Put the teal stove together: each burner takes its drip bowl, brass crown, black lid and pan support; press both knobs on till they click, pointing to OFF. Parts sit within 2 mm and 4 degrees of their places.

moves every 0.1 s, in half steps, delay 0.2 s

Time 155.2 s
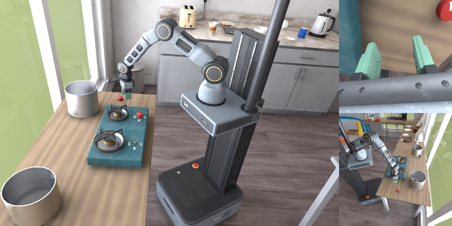C535 R446705580501600498461502592052e501592557

R459524572502490502500
R470518551
R482510527
R492504509500498500500
hold
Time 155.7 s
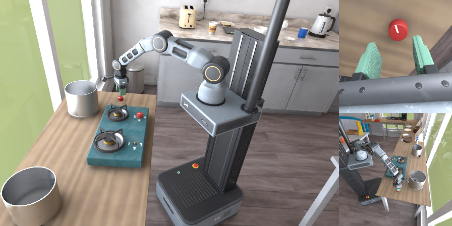C535 R435711599501600499453501588052e497611567

R500500498
hold
hold
R500514500500506500500
R498528500500510500500
R500542500500510500500
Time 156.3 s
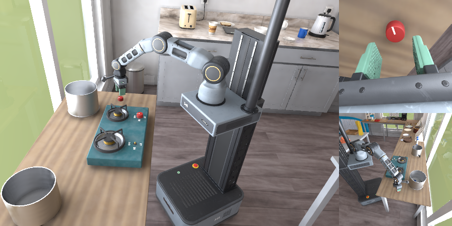C535 R435711599501600499452501588052e497613567

R498546500
R500542498
R498530500
R498514500
hold
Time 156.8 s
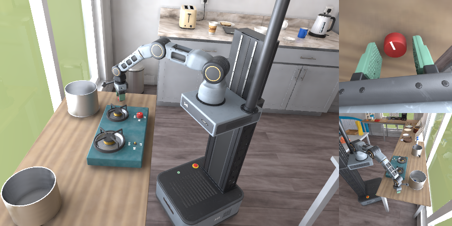C535 R434722599501600499457501590052e495621568

hold
hold
R500500500500500500472
hold
hold
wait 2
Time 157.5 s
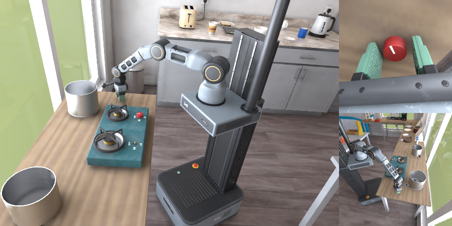C535 R434723599501600499457501590046e495622568

hold
hold
hold
R500482500
R500460498
R504432493
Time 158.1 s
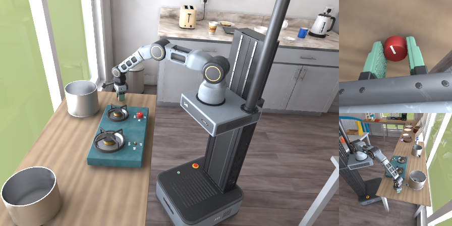C535 R434723599501600499457501590035e495622568

R507416483500502500500
R517406467500504500500
R528410449500506498500
R540426430500508498500
R549448418498510500500
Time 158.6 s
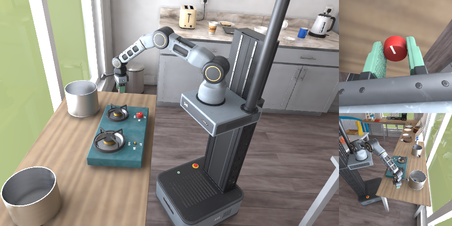C535 R437703594500600499459501591035e498605565

R553470408498512500500
R551488404500514500500
R550500402500516498500
R548504399498518498500
R547506397498518500500
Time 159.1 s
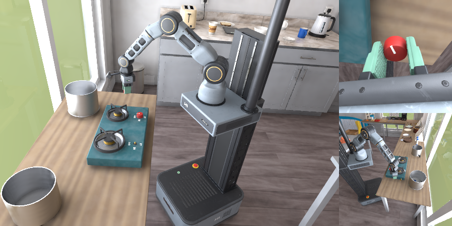C535 R449694572500600500469500595035e505584554

R543506394500518500500
R539506394500518500500
R533504392498518500500
R529504392498518500500
R523504390498520500500
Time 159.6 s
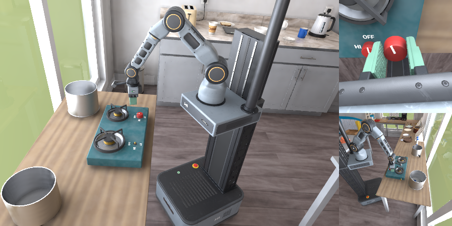C535 R461695545500600500485500599035e509576540

R522506388498518500500
R520506390500518500500
R518504389500518500500
R516504389498516500500
R512504388498514500500
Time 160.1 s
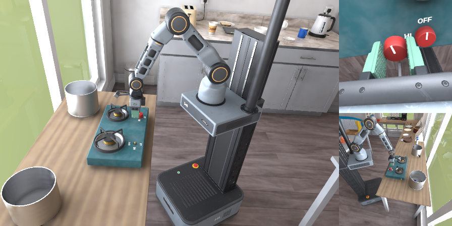C535 R467696517500600500502500600035e511573525

R510504388498514500500
R508504387498514500500
R504504395498512500500
R500504414500508500500
R499502441500504500500
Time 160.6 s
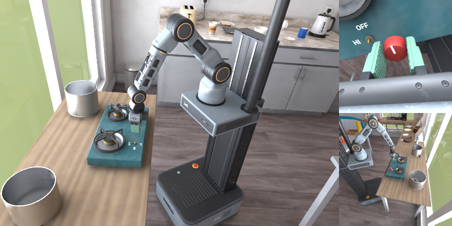C535 R471697488500600499515501599035e513576509

R500500469
hold
hold
hold
R496510499500502500500
R494522499
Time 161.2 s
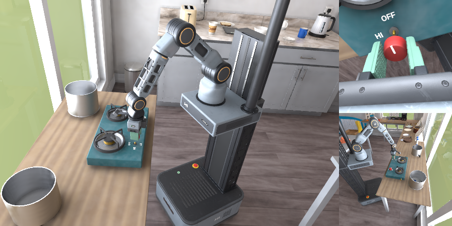C535 R471698478500600499518501598035e514578502

R494530499
R496528497
R500524500
R500522502
R500520502
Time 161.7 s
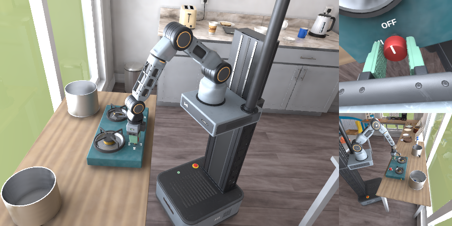C535 R470703477500600499519501598035e511582501

R500518502
R500512502
R500508502
hold
hold
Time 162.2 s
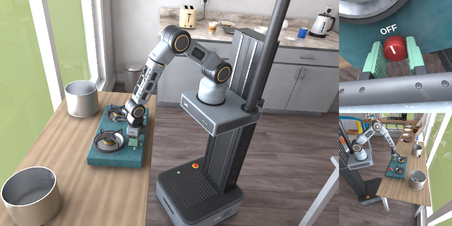C535 R470707477500600499518501598035e509585500

R500500502
R500494500
R500492500
hold
hold
hold
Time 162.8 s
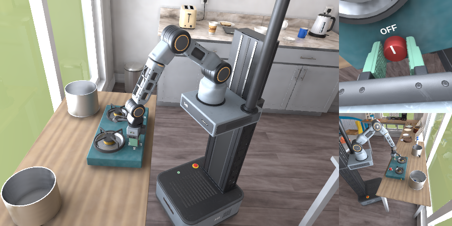C535 R470707477500600499519501598035e509585500

hold
R500492500
R500482500
R502470500
R502464500
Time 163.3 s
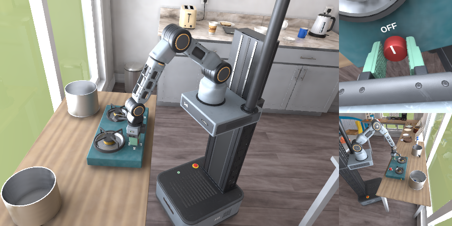C535 R470705477500600499519501598035e510584500

R500468500
R500476502
hold
hold
hold
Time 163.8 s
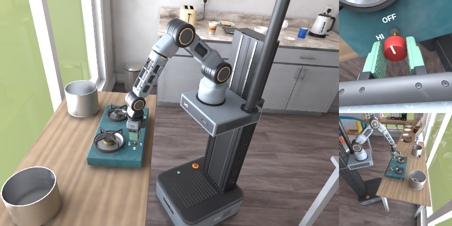C535 R470698478500600499519501598035e513579502

R498510498500498500500
R499522496
R498530498502498500500
R500532500
R502528500
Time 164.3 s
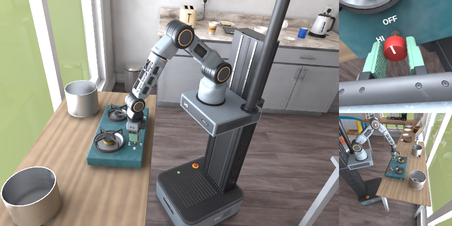C535 R470701477500600499518501598035e512580501

R502524500
R500520498
R500518498
R500510498
R500508498
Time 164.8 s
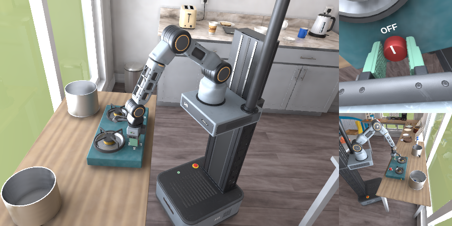C535 R470707477500600500517500598035e509585499

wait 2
R500502498
R500496498
hold
R500494498
hold
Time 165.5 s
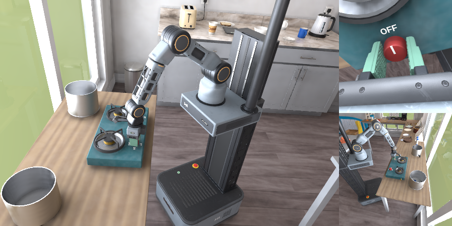C535 R470707477500600500517500599034e509585499

hold
R500494498500500500514
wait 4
R500498500
hold
hold
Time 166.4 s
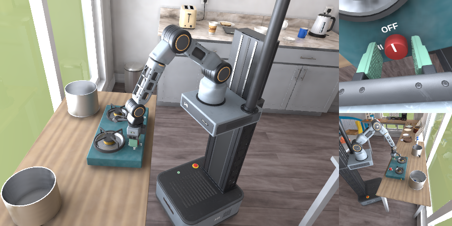C535 R470706477500600500517500599048e510584499

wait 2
R500484500
R500464500500500500540
R500440502500500500540
R500426502500500500540
R500420502500500500540
